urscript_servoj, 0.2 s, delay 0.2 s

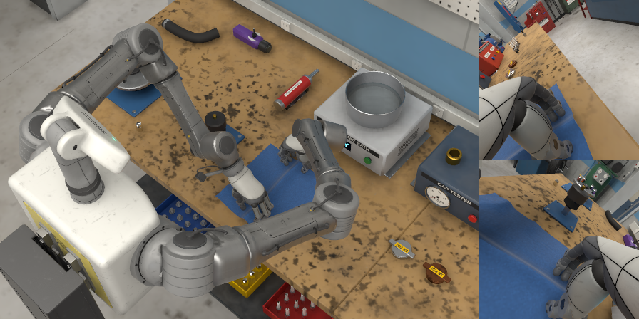R joints 64 28 -77 69 103 -47 -52, 669 -12 916, 0 0 -100, -3 100 0, 40, tips 14 22 134, 25 78 135, 7 78 135, -11 79 131. L joints 81 34 -126 102 -10 -5 84, 461 -22 916, 0 -1 -100, -3 100 -1, 40, tips 14 -22 134, 25 -79 135, 7 -78 135, -11 -78 131. Torso joints 894. Camera -255 -811 2597, 40 45 -80, 68 -73 -7
servoj([1.1233, 0.4812, -1.3455, 1.2070, 1.7982, -0.8125, -0.9130]) # right
rq_move(156) # right
set_thumb([0.014, 0.022, 0.134]) # right
set_index([0.025, 0.078, 0.135]) # right
set_middle([0.007, 0.078, 0.135]) # right
set_ring([-0.011, 0.079, 0.131]) # right
servoj([1.4054, 0.5847, -2.1968, 1.7822, -0.1811, -0.0907, 1.4741]) # left
rq_move(156) # left
set_thumb([0.014, -0.022, 0.134]) # left
set_index([0.025, -0.079, 0.135]) # left
set_middle([0.007, -0.078, 0.135]) # left
set_ring([-0.011, -0.078, 0.131]) # left
set_torso([0.894])

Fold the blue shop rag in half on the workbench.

servoj([1.1215, 0.4764, -1.3471, 1.1970, 1.7982, -0.8150, -0.9177]) # right
rq_move(184) # right
set_thumb([0.015, 0.026, 0.134]) # right
set_index([0.025, 0.071, 0.135]) # right
set_middle([0.007, 0.072, 0.135]) # right
set_ring([-0.011, 0.071, 0.131]) # right
servoj([1.4051, 0.5808, -2.2023, 1.7769, -0.1784, -0.0920, 1.4751]) # left
rq_move(184) # left
set_thumb([0.015, -0.027, 0.134]) # left
set_index([0.025, -0.073, 0.135]) # left
set_middle([0.007, -0.071, 0.135]) # left
set_ring([-0.011, -0.070, 0.131]) # left
